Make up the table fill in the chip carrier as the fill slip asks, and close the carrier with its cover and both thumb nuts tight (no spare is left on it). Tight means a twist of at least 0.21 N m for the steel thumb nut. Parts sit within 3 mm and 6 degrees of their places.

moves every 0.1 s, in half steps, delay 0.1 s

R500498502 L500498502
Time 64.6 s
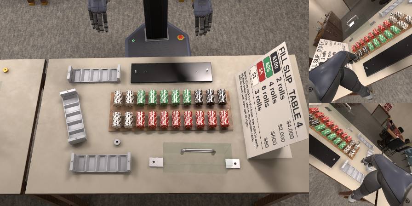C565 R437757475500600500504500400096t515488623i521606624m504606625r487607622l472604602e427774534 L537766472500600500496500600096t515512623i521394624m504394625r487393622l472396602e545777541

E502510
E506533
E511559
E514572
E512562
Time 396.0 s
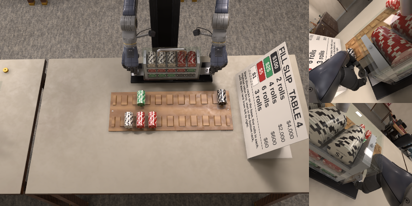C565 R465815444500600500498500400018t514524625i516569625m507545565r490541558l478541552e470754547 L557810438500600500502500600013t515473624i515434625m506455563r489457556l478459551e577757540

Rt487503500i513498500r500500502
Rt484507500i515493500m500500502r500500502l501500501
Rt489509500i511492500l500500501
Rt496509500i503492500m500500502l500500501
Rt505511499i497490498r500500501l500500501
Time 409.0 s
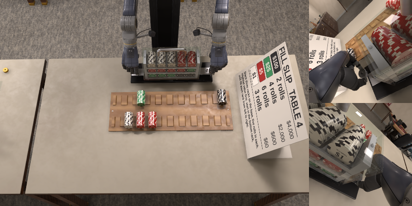C565 R465816444500600500498500400012t508528625i521564625m507545570r490541563l479541556e470754547 L557810438500600500502500600013t516473624i515434625m506455563r489457556l478459551e577757540

Rt510510497
Rt505500500i496501500
Rt503498500i498503500
Rt503496500i499505500
Rt500497500i501504500
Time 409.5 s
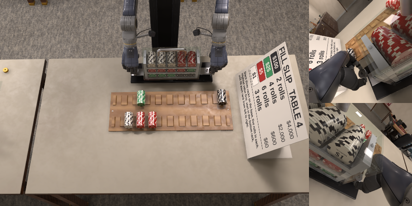C565 R465816444500600500498500400017t515524625i515568625m507545570r490541563l479541556e470754547 L557810438500600500502500600013t515473624i515434625m506455563r489457556l478459551e577757540

Rt492499500i508502500
Rt484504500i514497500
Rt482508500i516492500
Rt489509499i511491499
Rt498510499i502491499
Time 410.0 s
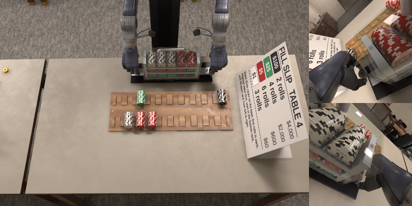C565 R465816444500600500498500400010t497529625i532564625m507545570r490541563l479541556e470754547 L557810438500600500502500600013t515473624i515434625m506455563r489457556l478459551e577757540

Rt506511500i496490498
Rt508511500i493490498
Rt509507500i495494498
Rt509506499
Rt511505499i495495498
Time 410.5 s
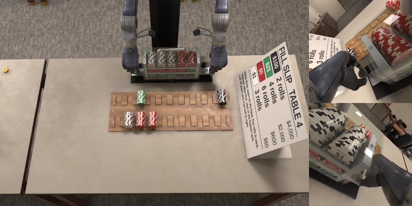C565 R465816445500600500498500400004t500533625i529560625m507545570r490541563l479541556e470754547 L557810438500600500502500600013t515473624i515434625m506455563r489457556l478459551e577757540

Rt512505499i494495498
Rt512506499i492495498
Rt513507498i492495497
Rt513509497i493494497
Rt511510497i494492497
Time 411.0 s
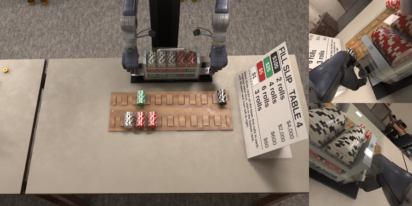C565 R465816444500600500498500400013t510527625i519565625m507545570r490541563l479541556e470754547 L557810438500600500502500600013t515473624i515434625m506455563r489457556l478459551e577757540

Rt509511497i497491498
R500500500t504499500i497502500
Rt502496500i499505500
Rt501496500i499505500
Rt495498500i505503500
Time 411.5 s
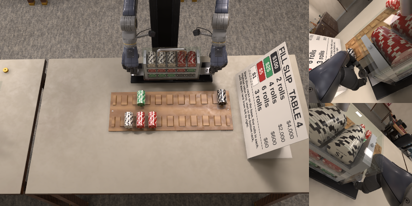C565 R465816444500600500498500400019t516523625i514570625m507545570r490541563l479541556e470754547 L557810438500600500502500600013t515473624i515434625m506455563r489457556l478459551e577757540

Rt487502500i512499500
Rt482506500i516494500
Rt485509499i514492500
Rt494510499i506491499
Rt503511500i498490499
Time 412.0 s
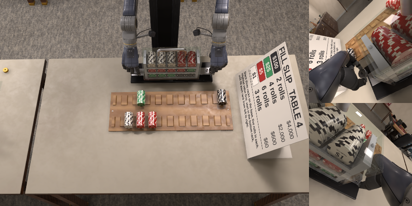C565 R465816444500600500498500400008t497531624i533563625m507545570r490541563l479541556e470754547 L557810438500600500502500600013t515473624i515434625m506455563r489457556l478459551e577757540

Rt509511500i494489498
Rt510507500i494493498
Rt510506500
Rt510505500i495495498
Rt511505499i494495498
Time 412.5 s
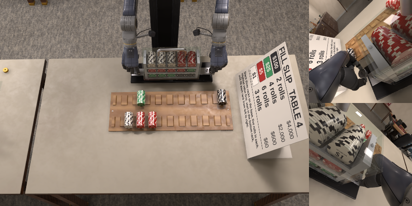C565 R465816444500600500498500400005t500532625i529560625m507545570r490541563l479541556e470754547 L557810438500600500502500600013t515473624i515434625m506455563r489457556l478459551e577757540

Rt512506498i493495497
Rt513507498i492495497
Rt513508497i493494497
Rt512509498i494493498
Rt510510497i496492498
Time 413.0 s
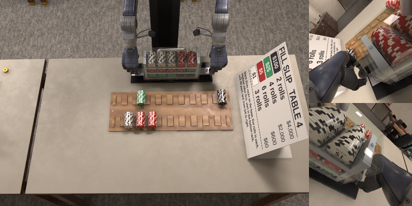C565 R465816444500600500498500400013t511527625i518565625m507545570r490541563l479541556e470754547 L557810438500600500502500600013t515473624i515434625m506455563r489457556l478459551e577757540

Rt505500500i496501500
Rt503497500i498504500
Rt502496500i499505500
Rt498497500i502504500
Rt490500500i509501500
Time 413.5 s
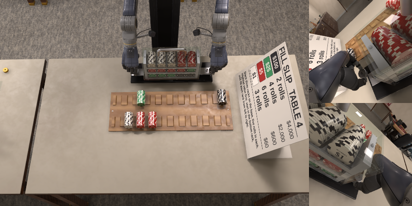C565 R465816444500600500498500400019t515523625i515570625m507545570r490541563l479541556e470754547 L557810438500600500502500600013t515473624i515434625m506455563r489457556l478459551e577757540

Rt484505500i515496500
Rt484509500i516492500
Rt490509499i509491499
Rt500510500i501490499
Rt507511500i495490498
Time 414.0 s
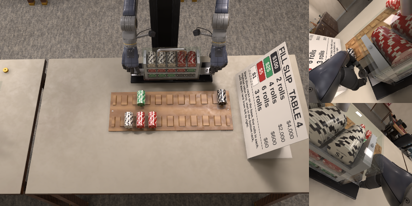C565 R465816444500600500498500400006t497532625i532561625m507545570r490541563l479541556e470754547 L557810438500600500502500600013t515473624i515434625m506455563r489457556l478459551e577757540

Rt509510499i494490498
Rt509507500i495494499
Rt510506499i495495498
Rt510505499i494495497
Rt512505499i493495497
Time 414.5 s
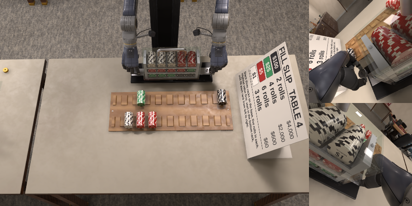C565 R465816444500600500498500400006t501532625i528561625m507545570r490541563l479541556e470754547 L557810438500600500502500600013t515473624i515434625m506455563r489457556l478459551e577757540

Rt512506498i492495497
Rt513507498i492494498
Rt512509498i493493498
Rt511510498
Rt509511497
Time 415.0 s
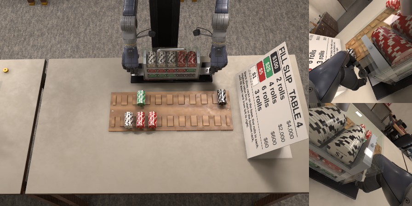C565 R465816444500600500498500400013t512527625i516566625m507545570r490541563l479541556e470754547 L557810438500600500502500600013t515473624i515434625m506455563r489457556l478459551e577757540

Rt504499499i498503500
Rt502496499i498505500
Rt500496500i500505500
Rt493498500i506503500
Rt486503500i513498500
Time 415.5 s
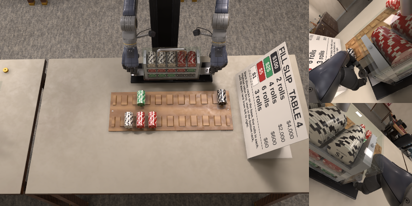C565 R465816444500600500498500400020t514523625i516571625m507545570r490541563l479541556e470754547 L557810438500600500502500600013t515473624i515434625m506455563r489457556l478459551e577757540

Rt482508500i516493500
Rt487509500i512491500
Rt496510500i504491499
Rt505511499i497490498
Rt509511499i494490497
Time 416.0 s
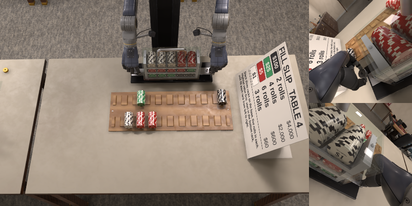C565 R465816444500600500498500400004t498533625i531560625m507545570r490541563l479541556e470754547 L557810438500600500502500600013t515473624i515434625m506455563r489457556l478459551e577757540

Rt510507500i495493498
R500500500t509506500i495494498
Rt510505500i495495498
Rt511505499i494495498
Rt513505498i493495497
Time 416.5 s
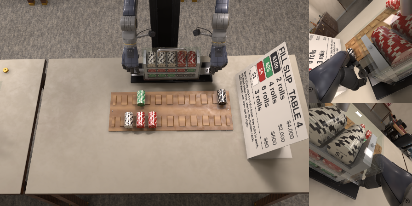C565 R465816444500600500498500400007t501531625i527561625m507545570r490541563l479541556e470754547 L557810438500600500502500600013t515473624i515434625m506455563r489457556l478459551e577757540

Rt513506498i492495497
Rt513508498i492494498
Rt512509498i494492498
Ri496492498
Rt505500500i497502500
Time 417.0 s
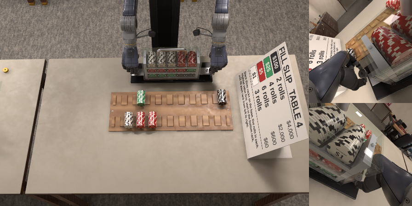C565 R465816444500600500498500400013t513527625i516566625m507545570r490541563l479541556e470754547 L557810438500600500502500600013t515473624i515434625m506455563r489457556l478459551e577757540

Rt503497500i498504500
Rt502496500i499505500
Rt497497499i504503499
Rt489501500i511500500
Rt483506500i516495500
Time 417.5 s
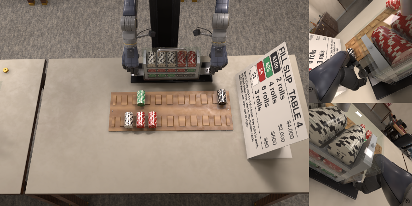C565 R465816444500600500498500400020t512523625i519570625m507545570r490541563l479541556e470754547 L557810438500600500502500600013t515473624i515434625m506455563r489457556l478459551e577757540

Rt484509499i515492500
Rt492509499i507491499
Rt501510500i499491499
Rt507510500i494490498
Rt510507500i494492498
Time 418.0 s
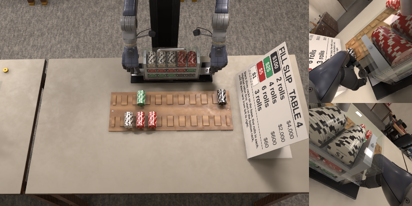C565 R465816444500600500498500400004t498533625i530559625m507545570r490541563l479541556e470754547 L557810438500600500502500600013t515473624i515434625m506455563r489457556l478459551e577757540

hold
Rt509506499i495494498
Rt510506499i494495498
Rt512506499i493496498
Rt513506498i493495497
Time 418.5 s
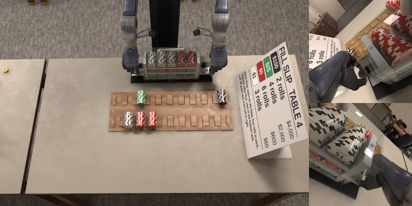C565 R465816444500600500498500400008t502530625i526562625m507545570r490541563l479541556e470754547 L557810438500600500502500600013t515473624i515434625m506455563r489457556l478459551e577757540

Rt513507498i492494497
Rt512509497i493493497
Rt510510498i495492498
Rt506500499i497501500
Rt504498500i499503501
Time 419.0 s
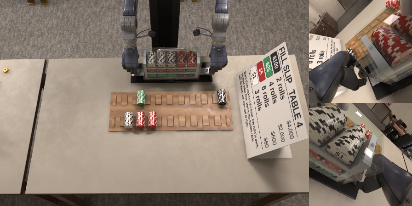C565 R465816444500600500498500400014t514526625i515566625m507545570r490541563l479541556e470754547 L557810438500600500502500600013t515473624i515434625m506455563r489457556l478459551e577757540

Rt502496500i499505500
Rt499497500i501504500
Rt491499500i507502500
Rt484504500i514497500
Rt483508500i517492500
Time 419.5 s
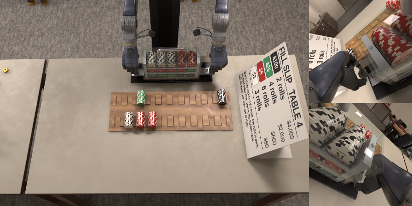C565 R465816444500600500498500400019t507523625i522570625m507545570r490541563l479541556e470754547 L557810438500600500502500600013t515473624i515434625m506455563r489457556l478459551e577757540

Rt489510499i511491499
Rt498510500i502491499
Rt506511499i495490498
Rt509510500i494490498
Rt509506500i495494498
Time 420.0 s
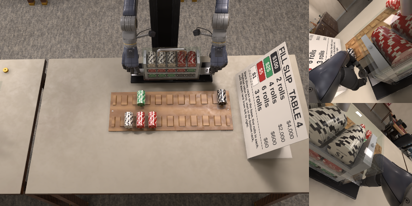C565 R465816444500600500498500400003t499534625i530559625m507545570r490541563l479541556e470754547 L557810438500600500502500600013t515473624i515434625m506455563r489457556l478459551e577757540

Rt509506500
Rt510505499i494495498
Rt512505499i494495498
Rt513506498i493495497
Rt513507498i492495497
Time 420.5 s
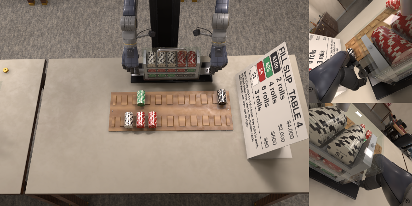C565 R465816444500600500498500400009t504529625i525563625m507545570r490541563l479541556e470754547 L557810438500600500502500600013t515473624i515434625m506455563r489457556l478459551e577757540

Rt513508497i493494497
Rt512510498i494492498
Rt509511497
Rt504499500i498502500
Rt502496500i499505500
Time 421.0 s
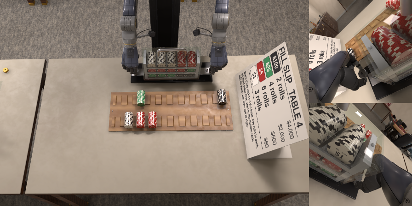C565 R465816444500600500498500400014t515526625i515566625m507545570r490541563l479541556e470754547 L557810438500600500502500600013t515473624i515434625m506455563r489457556l478459551e577757540

Rt501496500i499505500
R500500500t495498500i504503500
Rt487502500i512499500
Rt482507500i516494500
Rt485509499i514492500
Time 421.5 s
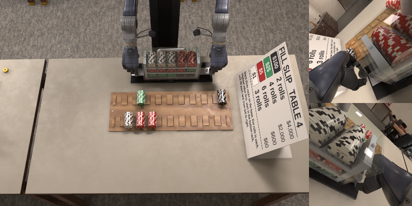C565 R465816444500600500498500400017t504525625i526569625m507545570r490541563l479541556e470754547 L557810438500600500502500600013t515473624i515434625m506455563r489457556l478459551e577757540

Rt494510499i506491499
Rt503510499i498490498
Rt509511500i494489498
Rt510507500
Ri495494498
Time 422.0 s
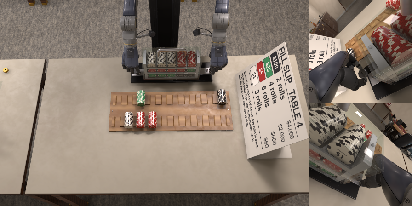C565 R465816444500600500498500400003t499533625i530559625m507545570r490541563l479541556e470754547 L557810438500600500502500600013t515473624i515434625m506455563r489457556l478459551e577757540

Rt510505500i495495498
Rt511505499i494495497
Rt512505498i493496497
Rt513506498i492495497
Rt513507498i492494498
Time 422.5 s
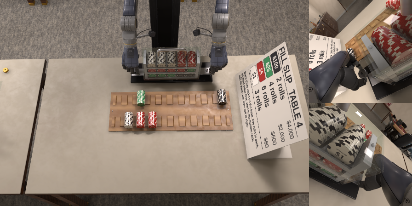C565 R465816444500600500498500400010t505529624i523564625m507545570r490541563l479541556e470754547 L557810438500600500502500600013t515473624i515434625m506455563r489457556l478459551e577757540

Rt512509498i493493498
Rt511510497
Rt505500500i497501500
Rt503497500i499504500
Rt502496500i499505500
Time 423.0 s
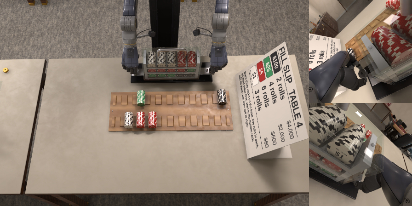C565 R465816444500600500498500400016t515525625i515567625m507545570r490541563l479541556e470754547 L557810438500600500502500600013t515473624i515434625m506455563r489457556l478459551e577757540

Rt498497500i502504500
Rt490500500i509501500
Rt483505500i515496500
Rt483509500i516492500
Rt490510499i509491499
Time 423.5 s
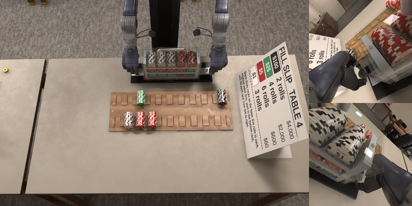C565 R465816444500600500498500400015t500526625i529567625m507545570r490541563l479541556e470754547 L557810438500600500502500600013t515473624i515434625m506455563r489457556l478459551e577757540

Rt500510499i501491499
Rt507511499i495490498
Rt509510500i494490498
Rt509506500i495494498
Rt510505500i495495498
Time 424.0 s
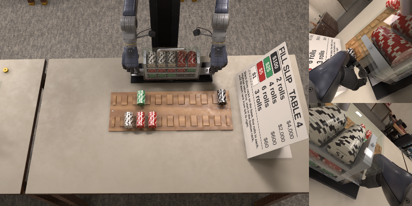C565 R465816444500600500498500400003t499533625i530559625m507545570r490541563l479541556e470754547 L557810438500600500502500600013t515473624i515434625m506455563r489457556l478459551e577757540

Rt511505499i494495498
Rt512505499i494495498
Rt513506498i493495497
Rt513507498i492495497
Rt513509498i492494498
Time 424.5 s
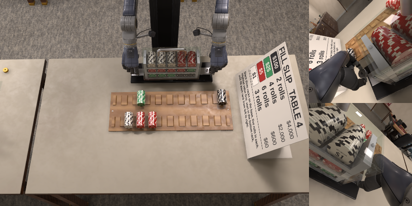C565 R465816444500600500498500400012t507528625i522564625m507545570r490541563l479541556e470754547 L557810438500600500502500600013t515473624i515434625m506455563r489457556l478459551e577757540

Rt511510498
Rt509511497
Rt504499499i498502500
Rt503496500i499505500
Rt500496500
